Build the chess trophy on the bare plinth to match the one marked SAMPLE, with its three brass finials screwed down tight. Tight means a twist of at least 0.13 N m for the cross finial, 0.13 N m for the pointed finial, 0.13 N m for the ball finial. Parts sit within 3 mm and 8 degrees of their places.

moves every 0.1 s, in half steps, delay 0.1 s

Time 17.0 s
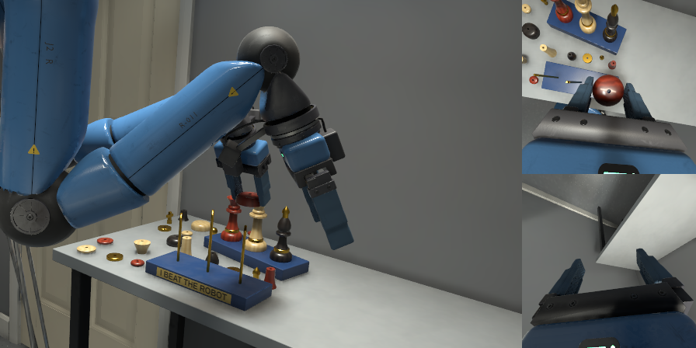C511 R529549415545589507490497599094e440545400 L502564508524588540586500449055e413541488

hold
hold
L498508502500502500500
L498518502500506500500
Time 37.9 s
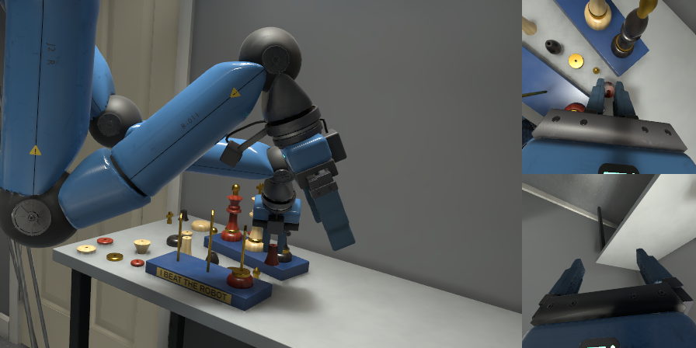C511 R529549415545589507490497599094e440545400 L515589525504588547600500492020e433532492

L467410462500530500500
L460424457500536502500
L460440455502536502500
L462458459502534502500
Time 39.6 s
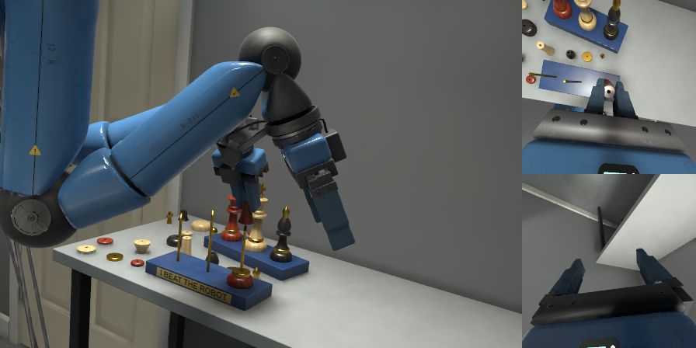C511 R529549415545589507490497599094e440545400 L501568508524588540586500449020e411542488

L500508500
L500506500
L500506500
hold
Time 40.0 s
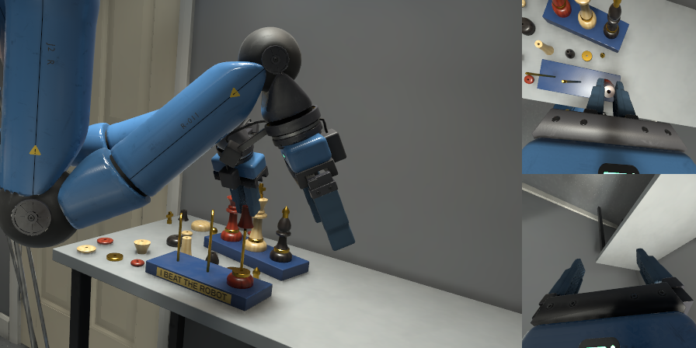C511 R529549415545589507490497599094e440545400 L501571508524588540586500449020e410542488

hold
hold
L500510500
L500522500
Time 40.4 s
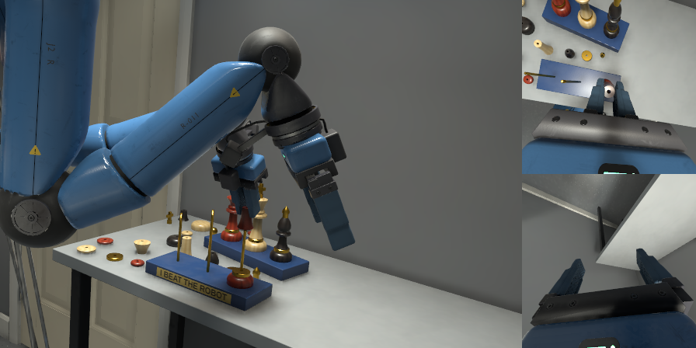C511 R529549415545589507490497599094e440545400 L501572508524588540586500449020e410542488

L500540500
L500552500
L500560500
L498562500
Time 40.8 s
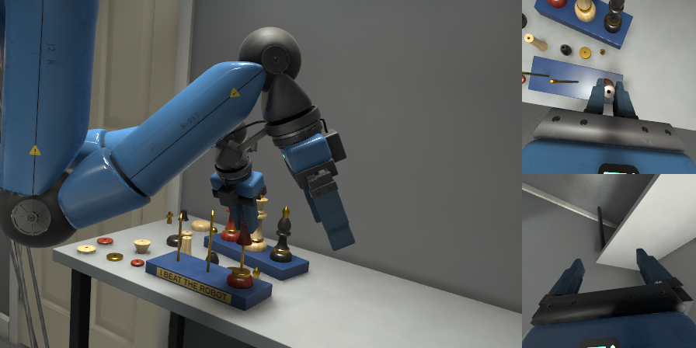C511 R529549415545589507490497599094e440545400 L501581508524588540586500449020e408542488

L498556498
L500546498
L500532500
L500520500500500500513
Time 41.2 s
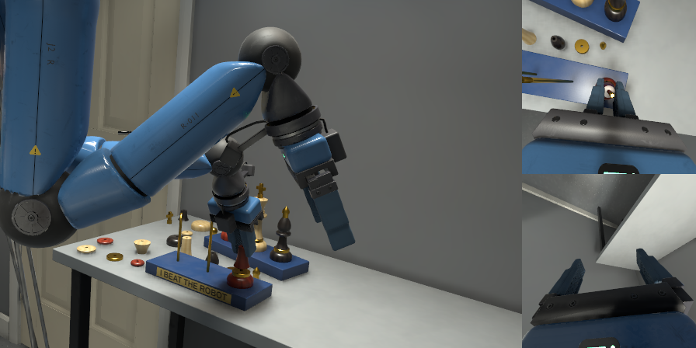C511 R529549415545589507490497599094e440545400 L501593508524588540586500449020e407543488

hold
hold
L500500500
hold
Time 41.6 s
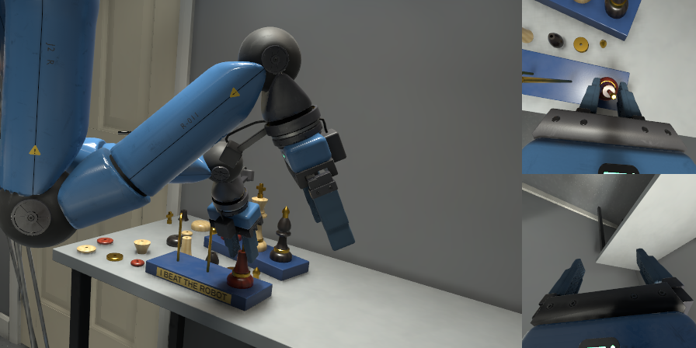C511 R529549415545589507490497599094e440545400 L501595508524588540586500449033e407543488

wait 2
L500488500
L500472500
L500450500
L500430500
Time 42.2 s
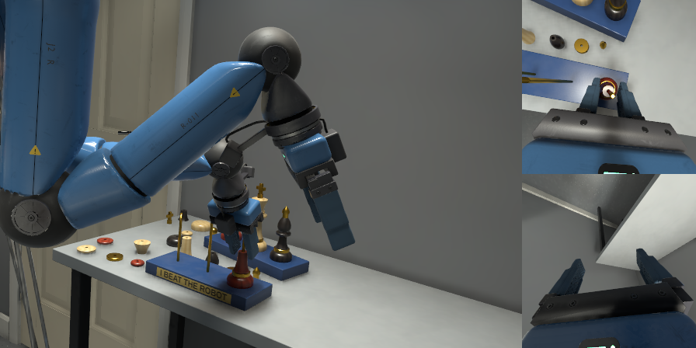C511 R529549415545589507490497599094e440545400 L501592508524588540586500449033e407543488

L498416500
L495414505
L480426515500492500500
L461444527500486502500
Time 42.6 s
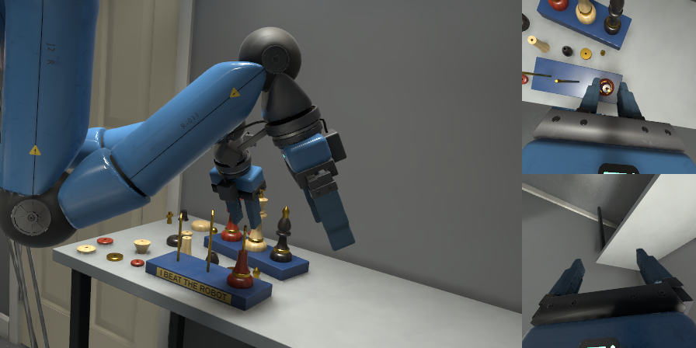C511 R529549415545589507490497599094e440545400 L500574509525588540586499449033e408542488

L439468543500478502500
L423488555500472500500
L413504560500468500500
L410516563500468500522
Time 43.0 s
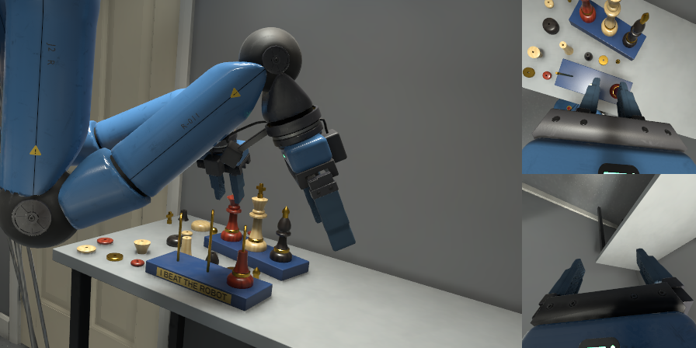C511 R529549415545589508490497599094e440545400 L488566517518588543593499463033e403544490

L411524561502470502500
L415530558502470502500
L415534558500468500500
L415536558500470500500
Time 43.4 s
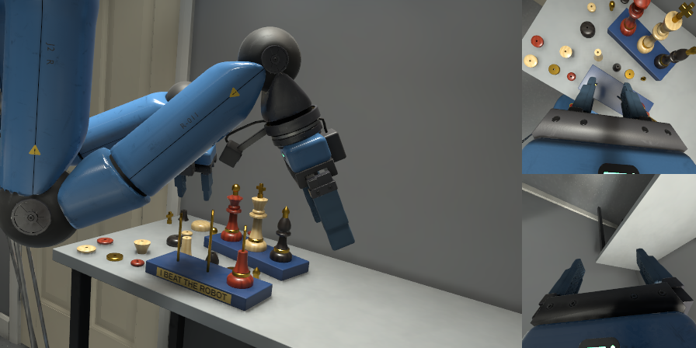C511 R529549415545589507490497599094e440545400 L466572532506588546599500488055e387546490

L417538558502470502500
L419540556502470502500
L419544556500470500500
L419546556500472500500
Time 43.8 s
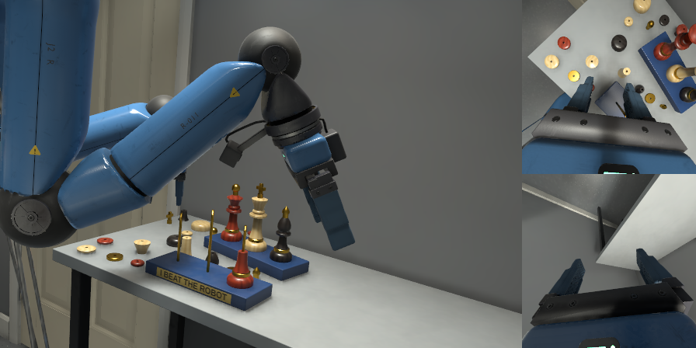C511 R529549415545589507490497599094e440545400 L448581545495588547599500511055e378545486

L420546553502472502500
L420548551502472502500
L420552553500472500500
L424552551500472500500
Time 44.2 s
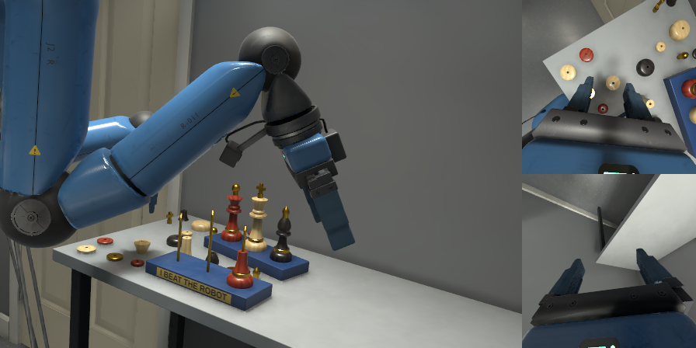C511 R529549415545589507490497599094e440545400 L432590555486588545595500530055e376545483

L432550548502476502500
L439548543502480502500
L452542533500482500500
L465536523500486500500
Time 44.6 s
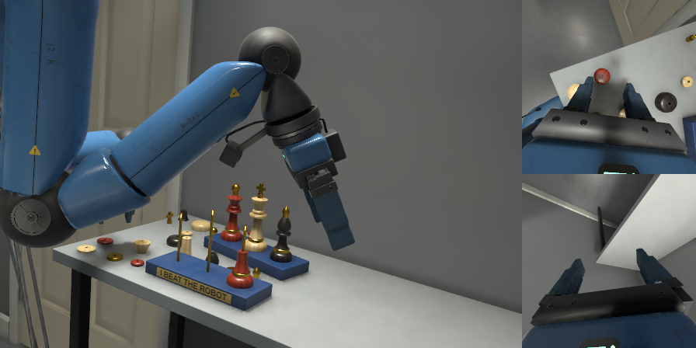C511 R529549415545589507490497599094e440545400 L417601566478588541588500547055e377545481

L480526515
L491518507502498500500
hold
hold
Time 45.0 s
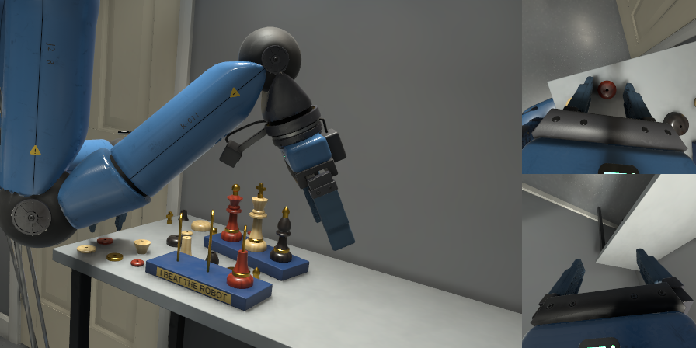C511 R529549415545589507490497599094e440545400 L411608569475588540585500553055e379545482

hold
L500500502
L500502502
L500508500
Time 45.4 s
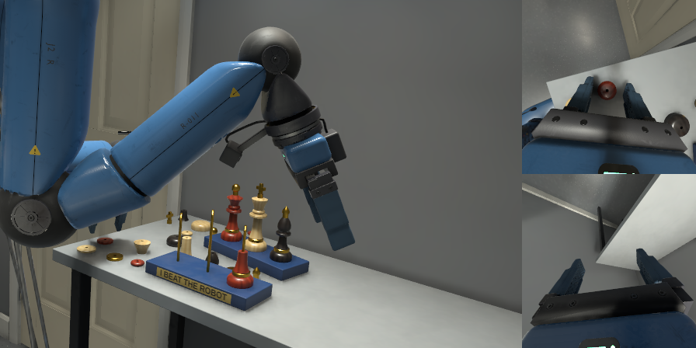C511 R529549415545589507490497599094e440545400 L412608569475588540585499553055e379545482

L500514500
L500522500
L500528500
L500524500
